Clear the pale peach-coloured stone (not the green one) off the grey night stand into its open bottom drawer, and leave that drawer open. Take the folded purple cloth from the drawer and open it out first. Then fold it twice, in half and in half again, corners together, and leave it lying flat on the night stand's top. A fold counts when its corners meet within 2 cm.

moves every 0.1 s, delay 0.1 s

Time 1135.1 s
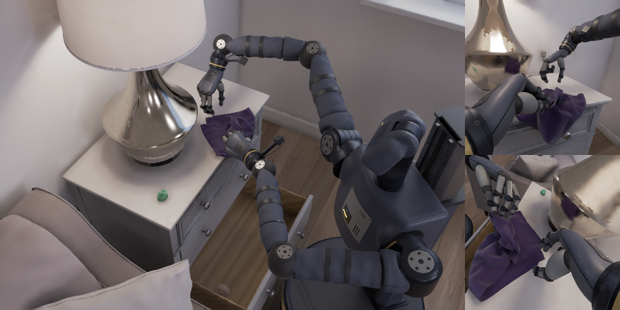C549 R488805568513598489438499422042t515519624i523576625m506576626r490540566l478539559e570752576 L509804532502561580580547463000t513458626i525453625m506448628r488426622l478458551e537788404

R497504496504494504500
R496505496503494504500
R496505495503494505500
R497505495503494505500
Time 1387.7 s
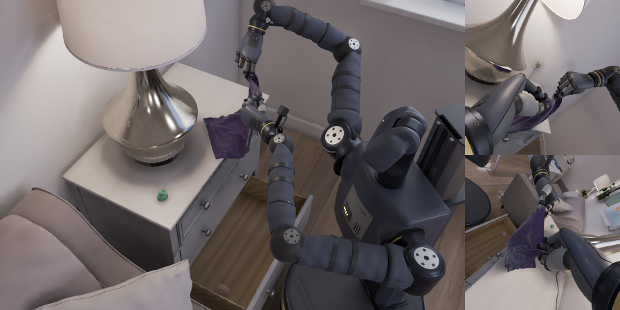C549 R516766569479598502476497403000t518551620i528557626m505540619r490542556l478542551e598749577 L523764535519517597597509479000t514460625i524452625m507450626r490457556l478458551e538769405

R500501500e498506499 Le501501500
Re498505499 Le501501500
hold
hold
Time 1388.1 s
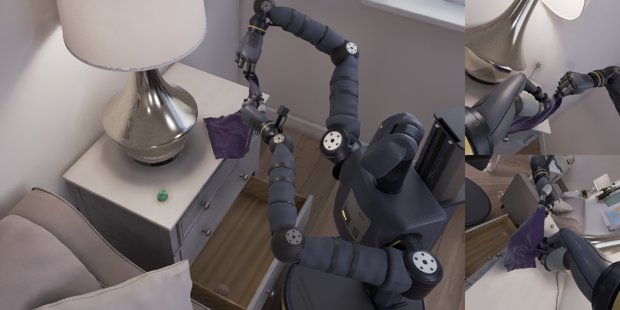C549 R516766569479598502476497403000t518551620i528557626m505540619r490542556l478542551e596752576 L523763535519517597597509479000t514460625i524452625m507450626r490457556l478458551e538769405

hold
L500501500
hold
hold
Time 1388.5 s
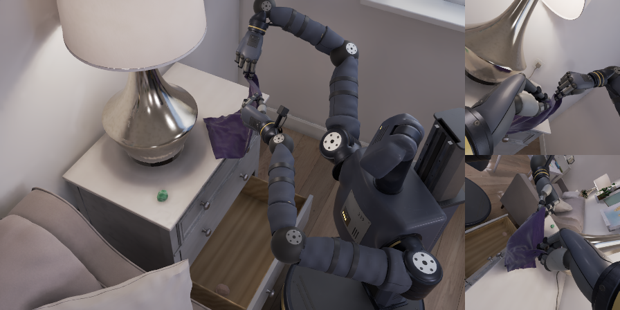C549 R516766569479598502476497403000t518551620i528557626m505540619r490542556l478542551e596752576 L522764535519516597597509479000t514460625i524452625m507450626r490457556l478458551e538769405

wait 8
R502502500 L502502499
R504505500 L503504499
R506508500501499501500 L504506499
R507511500501498500500 L505509499500500501500
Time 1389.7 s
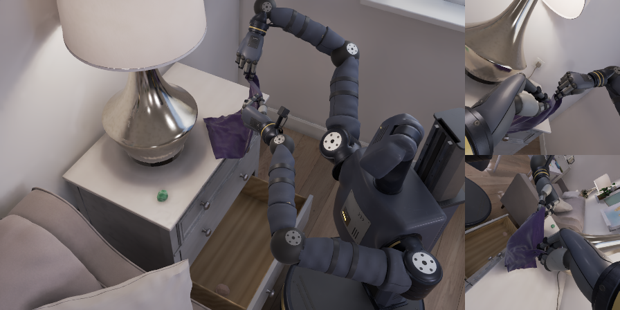C549 R516767569479598502476497403000t518551620i528557626m505540619r490542556l478542551e597752576 L523765535519516597597509479000t514460625i524452625m507450626r490457556l478458551e538770405

R506514500501498500500 L504513499
R504516499501497500500 L502515499e499509500
R498515499501497500500 L497515498497499501500e500500499
R492514498501497500500 L492514497494498502500
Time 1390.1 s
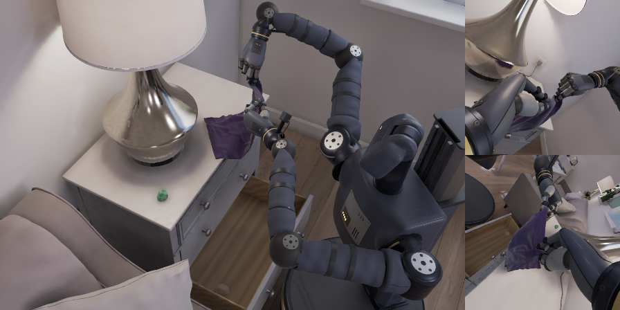C549 R519773569479598502479498402000t518551620i528557626m505540619r490542556l478542551e600755577 L525770535519517597597510479000t514460625i524452625m507450626r490457556l478458551e537775404

R487513497501497500500 L487513496493497503500
R484513496501497499500 L484513495493497503500
R483513496501498500500 L483513495494498504500
R484513496501498500500 L485513495494500506500
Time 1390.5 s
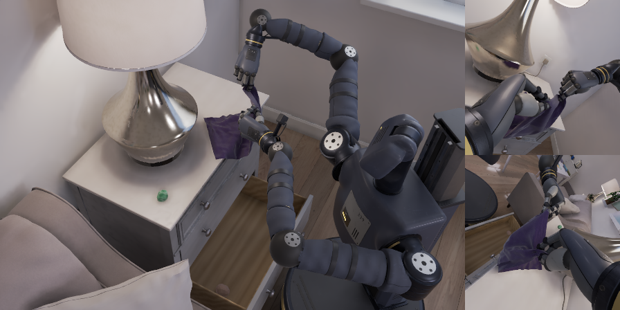C549 R514779568479598503484499401000t518551620i528557626m505540619r490542556l478542551e596757578 L519777534514527595598512482000t514460625i524452625m507450626r490457556l478458551e538772404

R486513496500497500500 L486514496493501508500
R486513496500497501500 L486514496493501508500e500499498
R486514496500497501500 L486513496493502508500e500500498
R486514496500497500500 L487514496493502508500
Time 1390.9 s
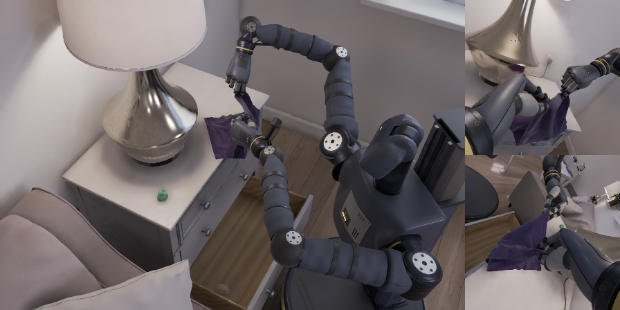C549 R507785566479598502488500401000t518551620i528557626m505540619r490542556l478542551e590759579 L513783532512537592596521480000t514460625i524452625m507450626r490457556l478458551e538771403

R487514496500497500500 L487514497494502508500
R487514496 L488515497494502508500e499506499
R487515497501498500500 L488515496495502508500e498510499
R487515496501497500500 L488515496495502507500e498511500
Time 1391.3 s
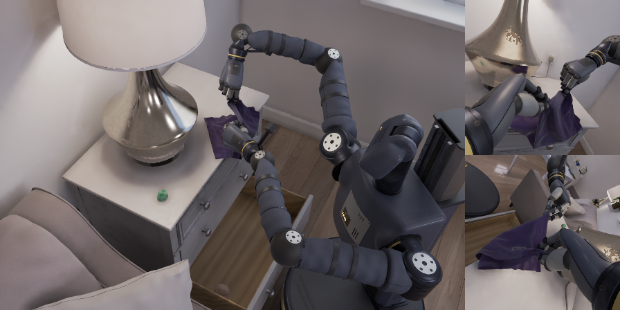C549 R501791565479598501491499400000t518551620i528557626m505540619r490542556l478542551e584762580 L507790530509548587592530474000t514461625i524452625m507450626r490457556l478458551e538771403

R488515496500497501500 L488516496495501506500e499510499
R489515497500497501500 L491515497496502506500e499511499
R490512497500497500500 L492513498497502505500e499510500
R492510497 L493511498497501504500e499509501
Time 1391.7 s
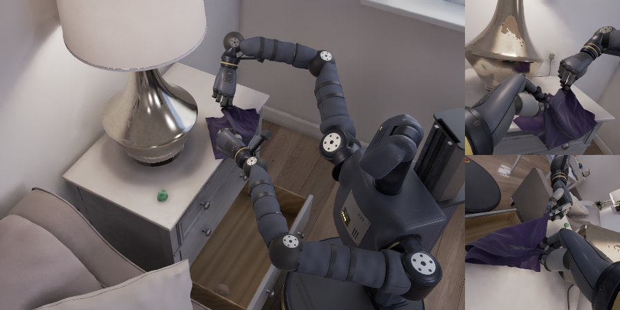C549 R495798563478598501496500400000t518551620i528557626m505540619r490542556l478542551e579765580 L502797529507554584587537469000t514461625i524452625m507450626r490457556l478458551e537776403

R495507498500499500500 L495508498498500503500
R497504499 L498504498499500502500
L499501499
hold
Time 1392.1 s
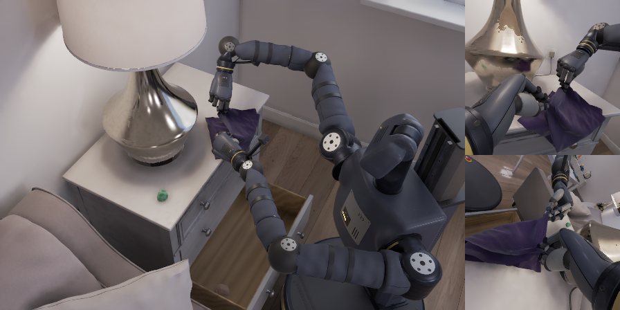C549 R493802562479598500498500400000t518551620i528557626m505540619r490542556l478542551e576767580 L499801528505557582585540467000t514461625i524452625m507450626r490457556l478458551e537779403

L500500500
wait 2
R501498499 L501498500
R503495499 L503495500501500499500
R506490501500501500500 L506490501503499497500
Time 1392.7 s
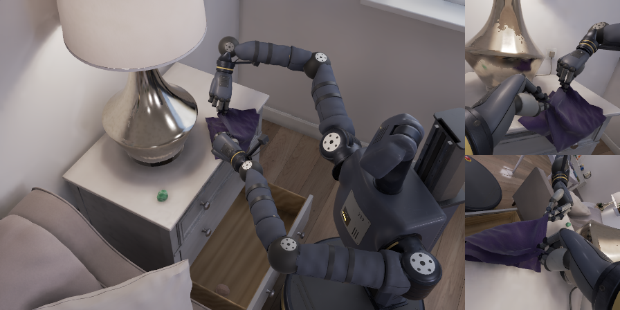C549 R493802562479598500498500400000t518551620i528557626m505540619r490542556l478542551e576767580 L499801528505557582585540467000t514461625i524452625m507450626r490457556l478458551e537779403

R509486502500502500500 L508486501504498495500
R512483503500503500500e510495500 L511483502505498493500
R513480503500503500500 L512480503505498493500
R514478503501503500500 L513478504506498492500
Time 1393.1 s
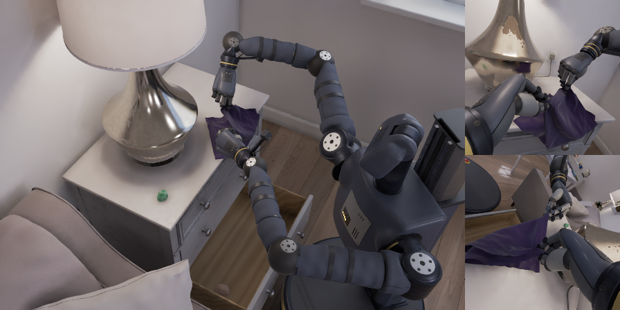C549 R496796563479598501495500400000t518551620i528557626m505540619r490542556l478542551e580765580 L502795529507552585589536471000t514461625i524452625m507450626r490457556l478458551e537779402

R515478504501503499500 L514478503507498492500
R516478504500503499500 L516479503507498491500e500501501
R517479505500503500500 L517479504507498491500e501490501
R518479505500503500500 L518479505507499491500e502483502
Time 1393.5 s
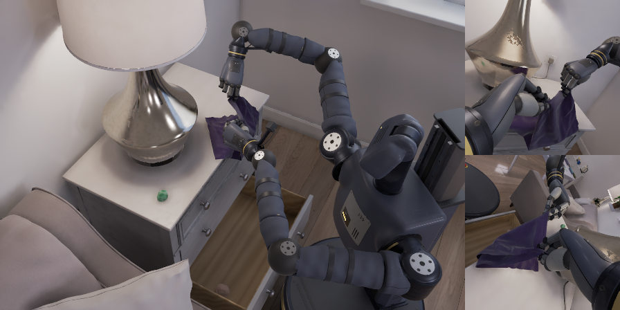C549 R503786565480598502490500400000t518551620i528557626m505540619r490542556l478542551e585761580 L509785530510543590594526477000t514461625i524452625m507450626r490457556l478458551e537779402

R518478505500504500500 L518478505507499491500e502484503
R513478504500504500500 L514478504507498491500e502486504
R509478502500503500500 L509478502507498491500e502488502
R504477501499504500500 L504478500506500494500e502487499
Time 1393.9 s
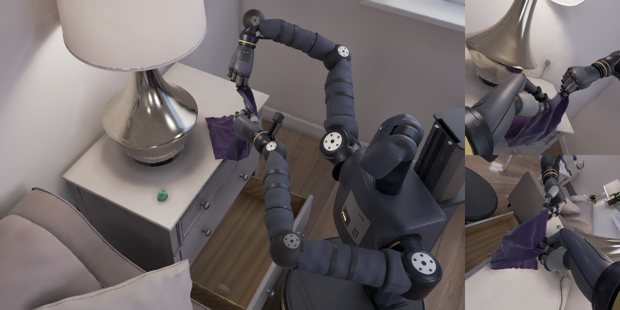C549 R510777567479598504485500401000t518551620i528557626m505540619r490542556l478542551e591757578 L516775533513531594597515482000t514460625i524452625m507450626r490457556l478458551e538772404

R501475500499504500500 L500476499505501497500e503483498
R500475499499504500500 L499475498505502499500e503484497
R499475498499503500500 L499476498505502499500e502490498
R497478498499503500500 L498478498504501499500e502492498
